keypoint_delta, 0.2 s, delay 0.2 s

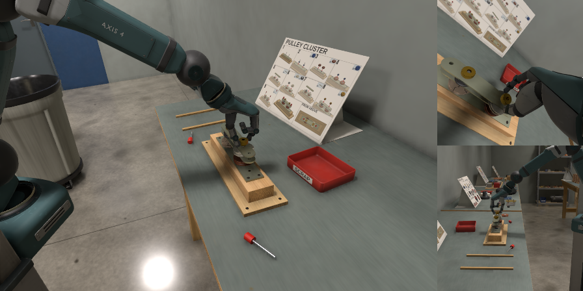R 39 373 650, 0 100 0, 97 0 25, 12, tips 5 29 124, 25 67 125, 7 44 71. Base. Camera 505, -3 51 86, 100 7 0

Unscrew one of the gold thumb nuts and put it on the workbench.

R500500500511500503489500497t512507498i490492498m500500500 B500500500
